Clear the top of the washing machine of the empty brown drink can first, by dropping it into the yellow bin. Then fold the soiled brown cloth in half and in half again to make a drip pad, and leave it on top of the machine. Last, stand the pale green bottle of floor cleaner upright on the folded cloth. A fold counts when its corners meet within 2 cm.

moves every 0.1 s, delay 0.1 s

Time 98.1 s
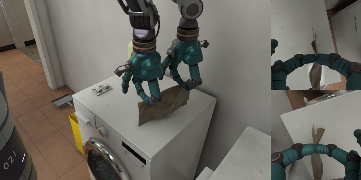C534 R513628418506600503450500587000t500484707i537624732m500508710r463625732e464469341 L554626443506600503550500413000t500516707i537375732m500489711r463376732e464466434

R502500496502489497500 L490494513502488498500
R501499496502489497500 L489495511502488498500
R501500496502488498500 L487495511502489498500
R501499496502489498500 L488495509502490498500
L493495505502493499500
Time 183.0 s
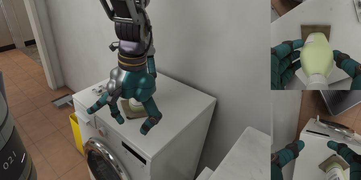C534 R498625381499600500414500551070t500450730i537662709m500548733r463664706e464456314 L503622448500600500472500596096t500564732i537451734m500440735r463444735e430450459

L499498499m500494500
Lt500502500i500493500
Lt500496500
Lt500495500
hold
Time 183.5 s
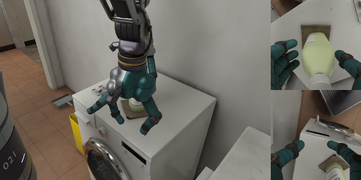C534 R498625381499600500414500551070t500450730i537662709m500548733r463664706e464456314 L503622448500600500472500596113t500573732i537432735m500432735r463433735e430450459

L499495499t500502500i500496500m500496500r500496500
L499483499t500506500i500493500m500493500r500492500
L499469499
L499457498i500496500m500496500
L498451499
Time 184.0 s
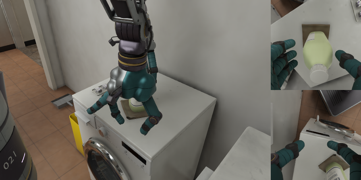C534 R498625381499600499414499551070t500450730i537662709m500548733r463664706e464456314 L503614448501600500472500596122t500576732i537426735m500426735r463426735e427447458

L499447499
L499446499
L499445499
L496446499
L487452499
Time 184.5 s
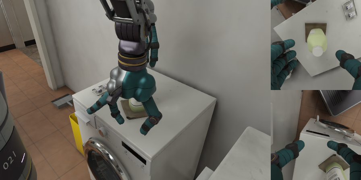C534 R498625381499600500414499551070t500450730i537662709m500548733r463664706e464456314 L503587448501600500472500596124t500577732i537425735m500425735r463425735e412435452

L476461499
L467475499
L464485500
L466492500
L471494500
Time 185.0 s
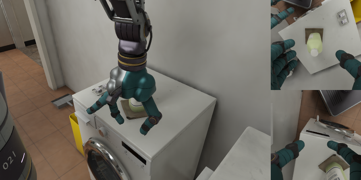C534 R498625381499600500414499551070t500450730i537662709m500548733r463664706e464457314 L489573448502600501472500596124t500577732i537425735m500425735r463425735e395426444

L476495499
L481496499
L489496499
hold
hold
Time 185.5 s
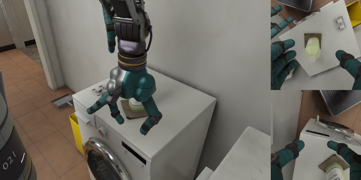C534 R498625381499600500414499551070t500450730i537662709m500548733r463664706e464457314 L481571448501600500472500596124t500577732i537425735m500425735r463425735e386422440

L499499499
hold
hold
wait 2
L498499499
hold
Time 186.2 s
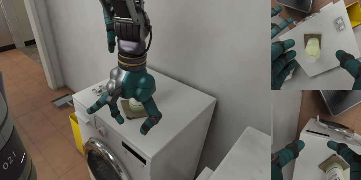C534 R498625381499600500414500551070t500450730i537662709m500548733r463664706e464456314 L481572448500600500472500596124t500577732i537425735m500425735r463425735e387422440

hold
hold
hold
L499498498
hold
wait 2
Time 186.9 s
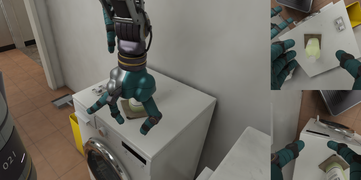C534 R498625381499600500414500551070t500450730i537662709m500548733r463664706e464456314 L480572448500600500472500596124t500577732i537425735m500425735r463425735e387422440

hold
hold
hold
hold
hold
